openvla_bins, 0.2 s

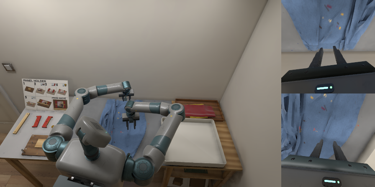R -76 278 1487, -1 71 70, 99 -8 10, 44. L -129 55 1670, -6 43 90, -99 8 -10, 44. Base. Camera 1349, 2 -71 -70

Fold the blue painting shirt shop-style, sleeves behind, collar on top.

128 128 128 128 128 128 87 128 128 128 128 128 128 87 128 128 111
